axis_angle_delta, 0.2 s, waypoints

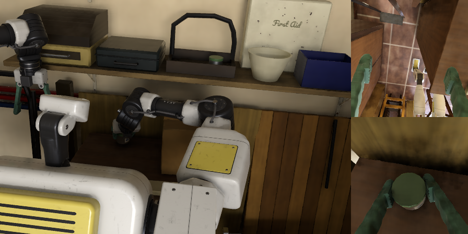R 751 12 46, 69 27 -67, 36 -93 0, 47. L 593 291 188, 0 0 -100, 0 -100 0, 124. Camera -475 -285 743, 90 6 -44, 10 -99 6

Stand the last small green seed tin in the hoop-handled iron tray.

right position: -1.4 -0.9 3.9; rotation: 0.00 -0.72 -0.70 0.1; gripper: 3.7
left position: -0.1 0.0 0.0
